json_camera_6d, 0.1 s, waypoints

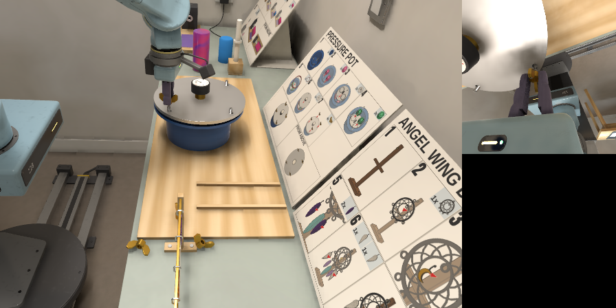R -141 -125 795, -8 79 60, -10 60 -80, 14. Base. Camera 549, 8 -79 -60
{"arm": {"position": [-0.141, -0.125, 0.795], "rotation": [0.991, 0.128, -0.031, -0.102, 0.597, -0.796], "gripper": 0.014}, "base": [0.000, 0.000, 0.000]}

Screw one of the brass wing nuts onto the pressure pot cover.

{"arm": {"position": [-0.142, -0.118, 0.799], "rotation": [0.991, 0.127, -0.032, -0.102, 0.597, -0.796], "gripper": 0.000}, "base": [0.000, 0.000, 0.000]}
